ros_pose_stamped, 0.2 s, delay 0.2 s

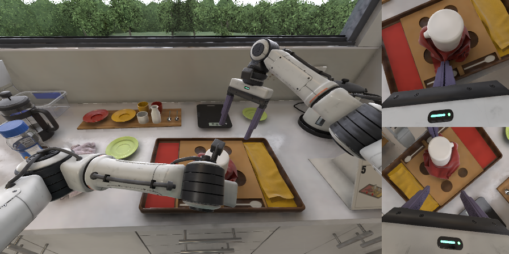R 570 -186 122, -19 22 -96, 78 63 -1, 100. L 387 -66 31, 43 -14 -89, -30 -95 0, 2. Base. Head -3 39. Camera 155 -4 472, 78 -4 -63, -5 -100 0
right_pose: {position: {x: 0.5700, y: -0.1860, z: 0.1219}, orientation: {x: -0.427, y: -0.892, z: -0.060, w: 0.135}}
right_gripper: {position: 0.0999}
left_pose: {position: {x: 0.3872, y: -0.0657, z: 0.0311}, orientation: {x: 0.961, y: -0.146, z: 0.230, w: 0.037}}
left_gripper: {position: 0.0019}
base: {forward: 0.0000, left: 0.0000, turn_left: 0.000}
head: {pan: -0.053, tilt: 0.680}

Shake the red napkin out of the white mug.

right_pose: {position: {x: 0.5500, y: -0.1703, z: 0.1300}, orientation: {x: -0.525, y: -0.842, z: -0.059, w: 0.111}}
right_gripper: {position: 0.1039}
left_pose: {position: {x: 0.3850, y: -0.0635, z: 0.0240}, orientation: {x: 0.957, y: -0.155, z: 0.244, w: 0.038}}
left_gripper: {position: 0.0000}
base: {forward: 0.0001, left: -0.0002, turn_left: 0.000}
